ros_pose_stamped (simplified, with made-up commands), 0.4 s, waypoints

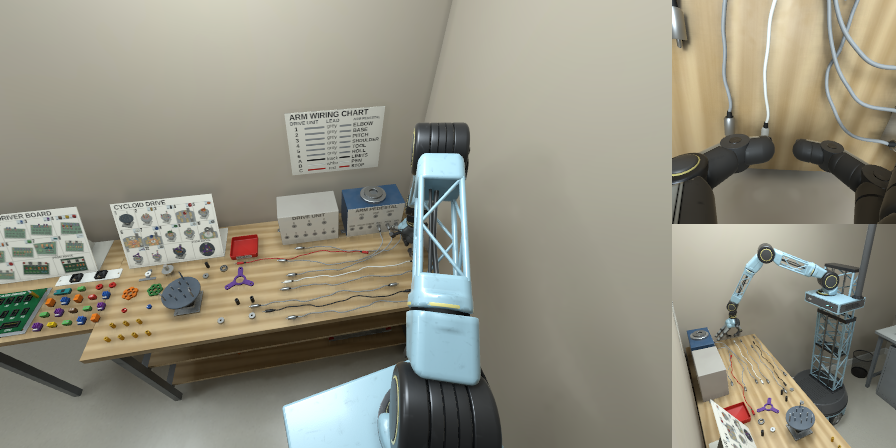R 700 -392 81, 6 -9 -99, 100 -7 6, 17, tips 0 -22 158, 30 125 157, 0 19 160, -30 124 157. Base. Camera 18 177 1075, 67 -22 -71, -31 -95 0
pose: {position: {x: 0.6996, y: -0.3918, z: 0.0809}, orientation: {x: 0.733, y: 0.678, z: -0.008, w: 0.051}}
gripper: {position: 0.0172}
thumb: {thumb_x: 0.0000, thumb_y: -0.0216, thumb_z: 0.1579}
index: {index_x: 0.0303, index_y: 0.1248, index_z: 0.1569}
middle: {middle_x: 0.0000, middle_y: 0.0189, middle_z: 0.1599}
ring: {ring_x: -0.0303, ring_y: 0.1244, ring_z: 0.1572}
base: {forward: 0.0000, left: 0.0000, turn_left: 0.000}

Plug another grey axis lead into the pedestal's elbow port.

pose: {position: {x: 0.6411, y: -0.3777, z: 0.0559}, orientation: {x: 0.741, y: 0.669, z: -0.012, w: 0.049}}
gripper: {position: 0.0173}
thumb: {thumb_x: 0.0000, thumb_y: -0.0215, thumb_z: 0.1580}
index: {index_x: 0.0303, index_y: 0.1247, index_z: 0.1570}
middle: {middle_x: 0.0000, middle_y: 0.0186, middle_z: 0.1598}
ring: {ring_x: -0.0303, ring_y: 0.1244, ring_z: 0.1573}
base: {forward: 0.0003, left: 0.0000, turn_left: 0.000}
